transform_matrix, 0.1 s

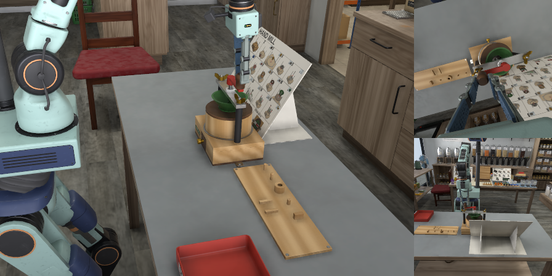R 552 43 1074, 9 7 -99, -1 100 7, 30. Base. Camera 141 -1052 1521, 24 84 -49, 96 -27 2
matrix: -0.996 -0.008 0.094 0.552 -0.002 0.998 0.067 0.043 -0.094 0.066 -0.993 1.074; gripper: 0.030
base: 0.000 0.000 0.000

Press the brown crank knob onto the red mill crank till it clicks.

matrix: -0.996 -0.009 0.092 0.552 -0.002 0.998 0.067 0.044 -0.092 0.067 -0.994 1.074; gripper: 0.000
